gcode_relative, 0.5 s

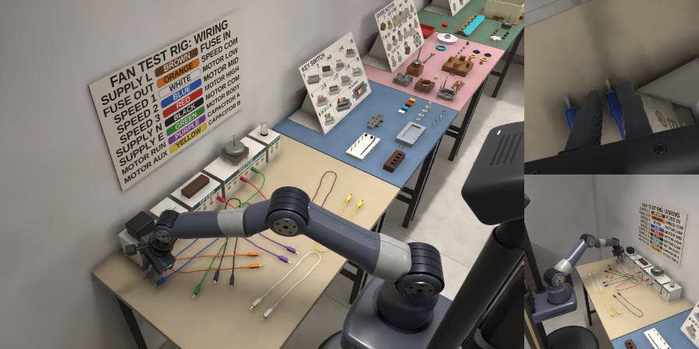R 709 353 832, 32 25 -91, 94 -16 29, 21. Base. Camera -7 726 1906, 45 -58 -68, -79 -61 0

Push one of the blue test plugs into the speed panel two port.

G91 G1 X-3.4 Y-17.5 Z-11.1
